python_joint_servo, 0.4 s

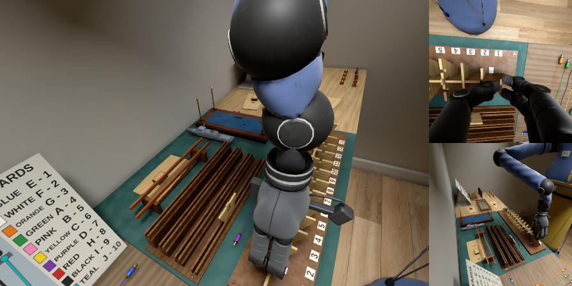R joints 77 11 -107 105 -68 -19 103, 577 141 112, 3 11 -99, 21 97 11, 0, tips 0 -11 176, 15 10 177, -15 10 178. Torso joints 876. Base. Camera 571 337 509, 34 -73 -59, -93 -34 -12
arm.servo_j([1.348, 0.188, -1.866, 1.824, -1.185, -0.333, 1.803])
arm.gripper.move(0.000)
arm.move_thumb(0.000, -0.011, 0.176)
arm.move_index(0.015, 0.010, 0.177)
arm.move_middle(-0.015, 0.010, 0.178)
torso.move(0.876)
base.move(0.000, 0.000, 0.000)

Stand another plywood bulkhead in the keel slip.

arm.servo_j([1.340, 0.188, -1.870, 1.818, -1.178, -0.341, 1.795])
arm.move_thumb(0.000, 0.001, 0.170)
arm.move_index(0.015, 0.001, 0.173)
arm.move_middle(-0.015, 0.000, 0.173)
